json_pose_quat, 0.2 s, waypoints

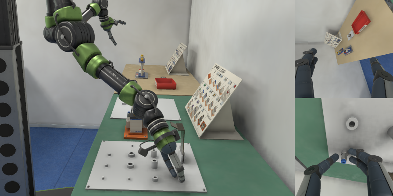R 463 -628 833, 39 -16 -91, 4 99 -16, 23, tips 0 -21 146, 12 19 147, -12 20 147. L 469 490 1189, 71 50 -50, -41 -28 -87, 126, tips 0 75 145, 12 -74 147, -12 -74 147. Base. Camera 160 -1295 1282, 27 92 -28, 96 -27 4
{"right": {"position": [0.463, -0.628, 0.833], "rotation": [0.202, 0.003, 0.976, -0.080], "gripper": 0.023, "thumb": [0.000, -0.021, 0.146], "index": [0.012, 0.019, 0.147], "middle": [-0.012, 0.020, 0.147]}, "left": {"position": [0.469, 0.490, 1.189], "rotation": [0.446, -0.767, 0.400, -0.231], "gripper": 0.126, "thumb": [0.000, 0.075, 0.145], "index": [0.012, -0.074, 0.147], "middle": [-0.012, -0.074, 0.147]}, "base": [0.000, 0.000, 0.000]}

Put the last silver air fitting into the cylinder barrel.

{"right": {"gripper": 0.013, "thumb": [0.000, -0.014, 0.146], "middle": [-0.012, 0.010, 0.147]}}
